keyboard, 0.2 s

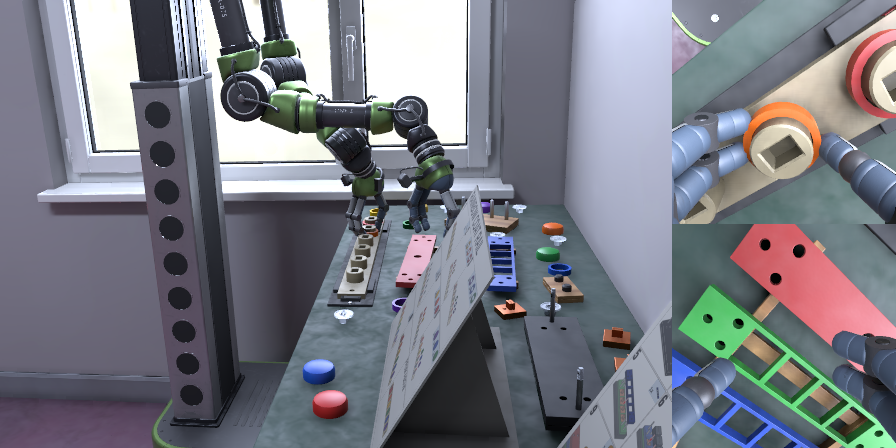R 184 440 1371, 0 100 0, -56 0 83, 60, tips 0 -39 145, 12 38 147, -12 38 146. L 58 521 1649, -2 100 -1, 75 2 67, 41, tips 0 29 145, 12 -28 146, -12 -29 146. Base. Camera 557, -1 29 96, 100 5 0

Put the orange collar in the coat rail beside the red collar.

L> z4 thumb 0 3 0 index 0 -3 0 middle 0 -3 0
